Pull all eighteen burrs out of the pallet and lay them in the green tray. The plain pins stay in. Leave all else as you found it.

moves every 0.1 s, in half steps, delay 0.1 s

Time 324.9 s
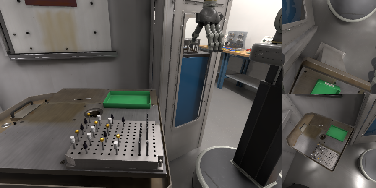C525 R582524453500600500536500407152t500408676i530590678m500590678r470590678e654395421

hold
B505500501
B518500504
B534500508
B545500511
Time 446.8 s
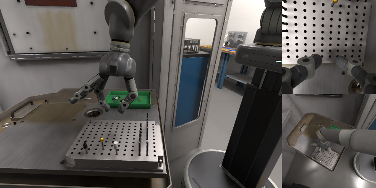C525 R477562354487597480401488505024t500475676i530625657m500523678r470624658e567439361

R481512410461496497500e461528533
R485514429467496497500
R492514452477498498500
R496510475487500500500
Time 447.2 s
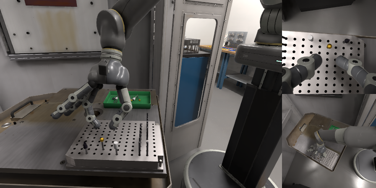C525 R474564335491589455400492503024t500475676i530625657m500523678r470625656e560444367

R499504491494500500500
hold
hold
R500518494
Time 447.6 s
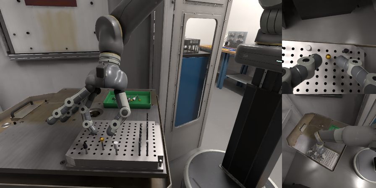C525 R473565331492586450400492503024t500475676i530625657m500523678r470625657e558446369

R498534489t500504500m500495500
R498536489
R498526493t500504500m500494500
R501518496t500504501m500494500
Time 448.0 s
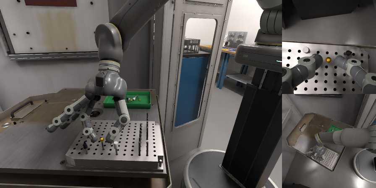C525 R473570330492586450400493503021t500477676i530625657m500521678r470625657e556450368

R501510498t500504501m500494500
R498506499t500505500m500494500
R499504502t500506500m500494500
Rt500506500m500494500
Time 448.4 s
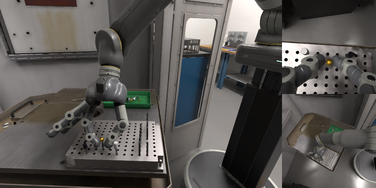C525 R473573329492586450400492503008t500482676i530625657m500513678r470625657e555452368

R499498502t500505500
R500486500t500502499m500496498
R500468500502500501500t500505497i500496503m500490495r500496504
R500436500506500500500t500508496i500493506m500485493r500493506
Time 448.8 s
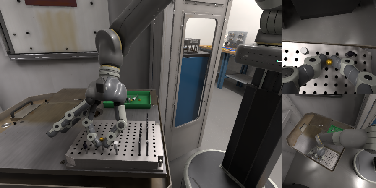C525 R473572329492586450400492503001t500486677i530625657m500510679r470625657e556451368

R501418498511500500500t500509496i500493506m500485493r500493506
R501442496t500510496i500492506m500485493r500492506
Ri500492506r500492506
R499502502i500492506r500492506
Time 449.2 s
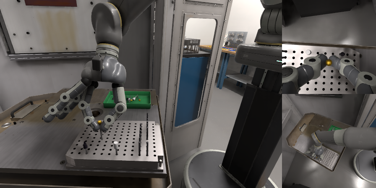C525 R473559329491588454400492503000t500486676i530617663m500509678r470618663e561443366

Ri500492505r500492505
Ri500492505r500492505
Ri500492505r500492505
R503500516506500500500i500492505r500492505
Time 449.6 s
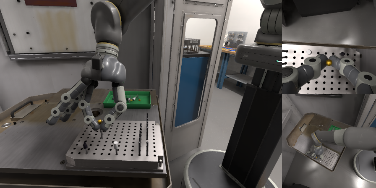C525 R473559329492589454400492503000t500486676i530607670m500509678r470608670e561443366

R509498539515502501500i500492504r500493504
R514496567523504502500e526480482
R519498590531506503500
R520504603537506505500i500496501r500498501
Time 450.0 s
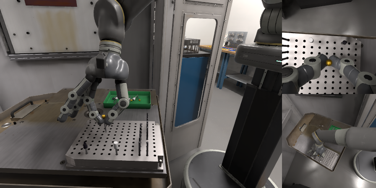C525 R475559338490593463400491504000t500486676i530598675m500509678r470600675e564441364

R522508606538506505500
R522514604539506503500
R523520602539506503500
R523524602539506503500e520522450
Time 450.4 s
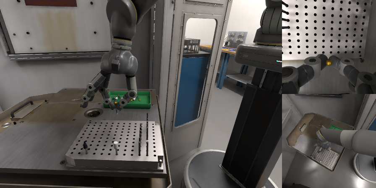C525 R479561361486598490401486505000t500486676i530594676m500509678r470598675e570437359

R524526604539506503500
R524528604541506504500
R523532602541506504500
R522534599541506504500
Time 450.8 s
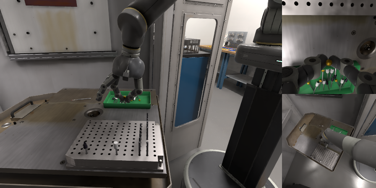C525 R484566384483597518402482505000t500486676i530594676m500509678r470598675e574442349

R520536599539506503500
R518534587535506504500
R512530566528504504500
R507520539518502502500
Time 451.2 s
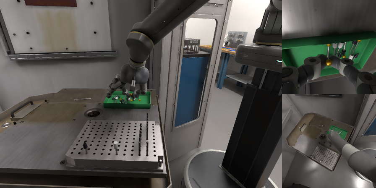C525 R488574406482588545403478504000t500486676i530594676m500509678r470598675e574457339

R504508518
R501502504
R500502500502500501500
R501500498
